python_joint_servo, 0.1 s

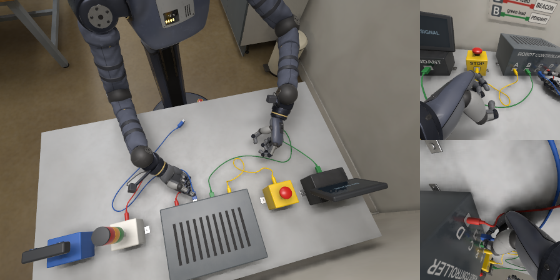R joints 3 12 8 98 43 -60 142, 591 -251 45, 89 46 0, -2 2 -100, 2, tips 16 33 124, 16 58 125, 6 44 67, -10 41 59, -22 41 53. L joints 43 35 -59 89 67 -35 41, 582 39 75, -12 -69 -72, -98 17 0, 14, tips 17 -27 106, 17 -68 108, 6 -44 74, -10 -40 66, -21 -40 59. Torso joints 781. Base. Camera 710 -274 826, -31 23 -92, 55 84 2
right.servo_j([0.058, 0.206, 0.132, 1.717, 0.748, -1.043, 2.486])
right.gripper.move(0.002)
right.move_thumb(0.016, 0.033, 0.124)
right.move_index(0.016, 0.058, 0.125)
right.move_middle(0.006, 0.044, 0.067)
right.move_ring(-0.010, 0.041, 0.059)
right.move_little(-0.022, 0.041, 0.053)
left.servo_j([0.749, 0.616, -1.025, 1.549, 1.169, -0.607, 0.722])
left.gripper.move(0.014)
left.move_thumb(0.017, -0.027, 0.106)
left.move_index(0.017, -0.068, 0.108)
left.move_middle(0.006, -0.044, 0.074)
left.move_ring(-0.010, -0.040, 0.066)
left.move_little(-0.021, -0.040, 0.059)
torso.move(0.781)
base.move(0.000, 0.000, 0.000)

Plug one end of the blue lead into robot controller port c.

right.servo_j([0.072, 0.207, 0.130, 1.701, 0.749, -1.043, 2.483])
right.gripper.move(0.000)
right.move_thumb(0.016, 0.039, 0.123)
right.move_index(0.017, 0.052, 0.124)
right.move_middle(0.006, 0.044, 0.066)
right.move_ring(-0.010, 0.041, 0.060)
right.move_little(-0.021, 0.040, 0.054)
left.servo_j([0.749, 0.617, -1.025, 1.548, 1.170, -0.607, 0.722])
left.move_middle(0.006, -0.043, 0.074)
left.move_ring(-0.010, -0.040, 0.067)
